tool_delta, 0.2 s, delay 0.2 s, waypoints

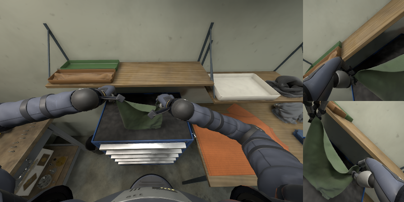R 51 446 339, -6 98 20, -27 -21 94, 0, tips 19 64 116, 24 73 126, 4 43 123, -13 47 121, -28 49 109. L -193 403 358, 0 98 22, 1 22 -98, 0, tips 12 -43 125, 20 -50 126, 5 -52 126, -13 -47 122, -27 -49 109. Base. Head 0 49. Camera 1645, 0 75 66, 100 0 0

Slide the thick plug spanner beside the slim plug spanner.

R501500503500500500500t499503497i499490498m501499499r500500500l500500500 L500500500500500500500t506475489i500515494m500508496r500500500l500500500 B500500500 E500500
